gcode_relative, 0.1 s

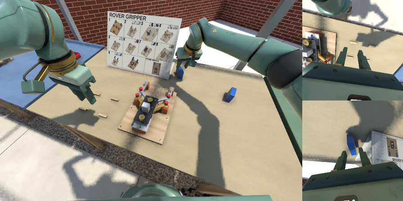R 708 -187 74, 34 5 -94, -14 99 0, 37. L 420 207 151, 0 0 -100, 38 93 0, 33. Base. Camera 183 -2 431, 62 -1 -78, -2 -100 0

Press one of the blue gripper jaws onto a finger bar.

T1 G91 G1 X0.2 Y-0.1 Z-10.9 A0.0 B0.0 C0.2 S37.1
